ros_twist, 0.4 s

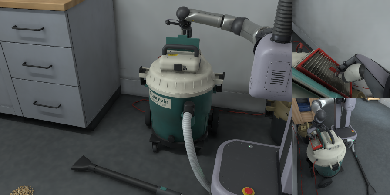R 482 -509 617, 0 8 -100, -9 -99 -8, 0, tips 13 33 104, 18 43 106, 3 47 105, -11 40 102. Camera 170 1067 1240, 28 -80 -52, -95 -31 -4

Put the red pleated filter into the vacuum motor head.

twist: {linear: {x: -0.002, y: 0.003, z: -0.026}, angular: {x: -0.02, y: -0.01, z: 0.01}}
gripper: {position: 0.000}
thumb: {thumb_x: 0.000, thumb_y: 0.000, thumb_z: 0.000}
index: {index_x: 0.000, index_y: 0.000, index_z: 0.000}
middle: {middle_x: 0.000, middle_y: 0.000, middle_z: 0.000}
ring: {ring_x: 0.000, ring_y: 0.000, ring_z: 0.000}
